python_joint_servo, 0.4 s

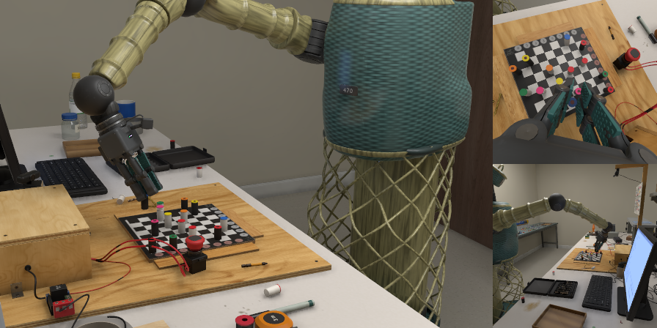R joints 110 11 32 59 -7 -68 72, 920 -53 114, -23 44 -87, 89 46 -1, 16. Torso joints 630. Camera 1755 967 562, -72 -63 -29, -66 75 1
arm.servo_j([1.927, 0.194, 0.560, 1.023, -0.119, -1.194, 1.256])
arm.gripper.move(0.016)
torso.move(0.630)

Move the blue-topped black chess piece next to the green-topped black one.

arm.servo_j([1.920, 0.118, 0.561, 1.028, -0.057, -1.038, 1.452])
arm.gripper.move(0.011)
